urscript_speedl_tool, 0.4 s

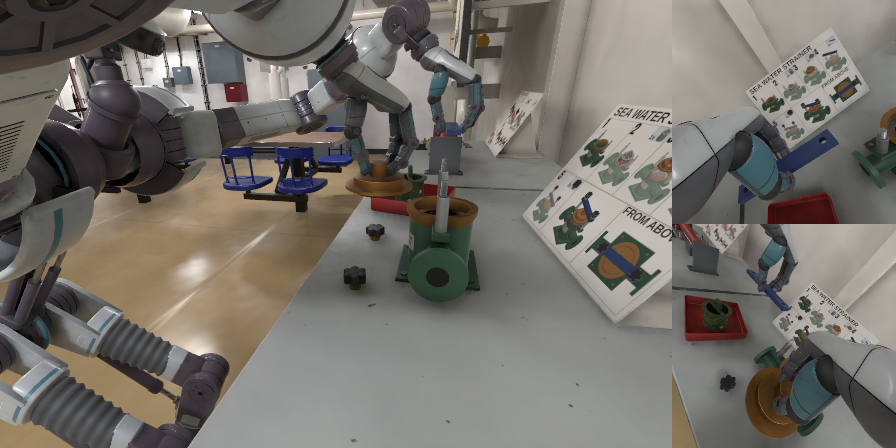R 69 128 591, 0 100 0, 97 0 23, 21, tips 21 36 153, 29 78 155, 5 78 154. L 266 91 803, 0 100 0, -96 0 29, 22, tips 22 -36 153, 30 -79 154, 6 -79 155. Camera 323, -2 38 93, 100 4 0

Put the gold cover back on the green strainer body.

speedl(in_tool([-0.084, 0.152, -0.020, 0.00, 0.00, 0.00]), a=5) # right
rq_move(242) # right
set_thumb([0.000, 0.000, 0.000]) # right
set_index([0.000, 0.000, 0.000]) # right
set_middle([0.000, 0.000, 0.000]) # right
speedl(in_tool([0.000, 0.000, 0.000, 0.00, 0.00, 0.00]), a=5) # left
rq_move(239) # left
set_thumb([0.000, 0.000, 0.000]) # left
set_index([0.000, 0.000, 0.000]) # left
set_middle([0.000, 0.000, 0.000]) # left
